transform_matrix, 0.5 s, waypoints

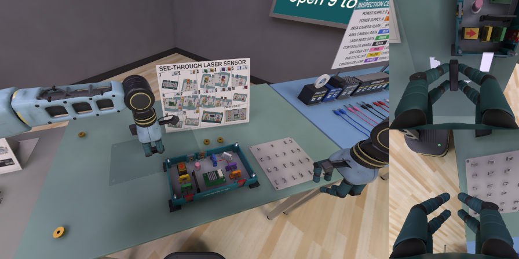R 321 -382 120, 0 1 -100, 99 13 0, 13, tips 19 -15 131, 19 14 131, -19 14 131, -19 -14 131. L 440 135 123, 0 1 -100, -96 -29 0, 10, tips 18 12 130, 19 -13 130, -19 -13 130, -19 13 130. Base. Head 0 47. Camera 133 -1 550, 68 0 -73, 0 -100 0
right matrix: -0.130 0.992 0.001 0.321 0.992 0.130 0.007 -0.382 0.007 0.002 -1.000 0.120; gripper: 0.013; thumb: 0.019 -0.015 0.131; index: 0.019 0.014 0.131; middle: -0.019 0.014 0.131; ring: -0.019 -0.014 0.131
left matrix: 0.290 -0.957 -0.001 0.440 -0.957 -0.290 0.007 0.135 -0.007 -0.001 -1.000 0.123; gripper: 0.010; thumb: 0.018 0.012 0.130; index: 0.019 -0.013 0.130; middle: -0.019 -0.013 0.130; ring: -0.019 0.013 0.130
base: 0.000 0.000 0.000
head: 0.001 0.820

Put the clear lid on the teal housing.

right matrix: -0.126 0.992 0.001 0.320 0.992 0.126 0.003 -0.387 0.003 0.001 -1.000 0.115; index: 0.019 0.015 0.131
left matrix: 0.266 -0.964 -0.003 0.414 -0.964 -0.266 -0.001 -0.020 0.000 0.003 -1.000 0.118; gripper: 0.000; thumb: 0.018 -0.005 0.122; index: 0.019 0.012 0.116; middle: -0.019 0.012 0.117; ring: -0.019 -0.010 0.117
head: 0.002 0.820
